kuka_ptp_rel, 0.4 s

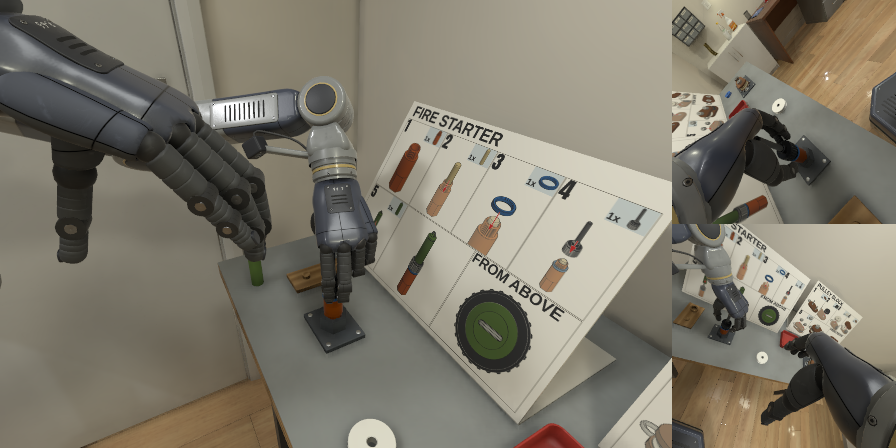R joints -62 63 34 115 -58 -116 -17, 424 -52 283, 0 0 -100, 100 0 0, 96, tips 15 -12 123, 21 106 124, 4 106 125, -13 107 122, -28 104 102. L joints 25 64 -58 56 85 -86 -70, 569 109 88, 0 0 -100, 3 100 0, 37, tips 15 -21 125, 23 -73 126, 7 -73 125, -10 -41 66, -21 -39 60. Torso joints 560. Camera 498 -287 421, 16 84 -51, 98 -20 -1

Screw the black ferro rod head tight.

R: PTP_REL {A1 0.09, A2 0.15, A3 -0.05, A4 -0.10, A5 -0.05, A6 -0.05, A7 -0.07}
L: PTP_REL {A1 8.56, A2 -6.80, A3 -4.12, A4 20.08, A5 -17.96, A6 12.66, A7 39.95}
L: GRIP(37.2)
